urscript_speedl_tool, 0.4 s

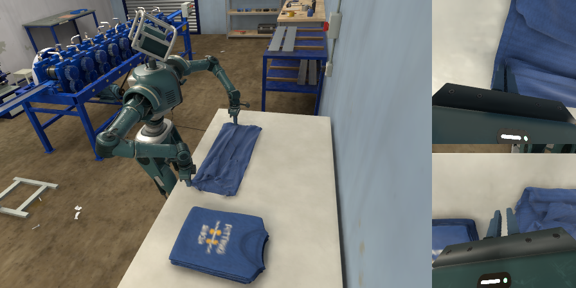R -194 919 982, 0 99 13, 7 -13 99, 12. L 65 993 1621, 0 100 -1, -28 -1 -96, 3. Base. Camera 1817, -4 58 81, 100 7 0

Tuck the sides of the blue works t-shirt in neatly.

speedl(in_tool([-0.066, 0.027, -0.041, 0.14, 0.07, -0.66]), a=5) # right
rq_move(226) # right
speedl(in_tool([0.014, -0.002, 0.002, 0.00, -0.01, 0.00]), a=5) # left
rq_move(213) # left
set_base([0.000, 0.000, 0.000])
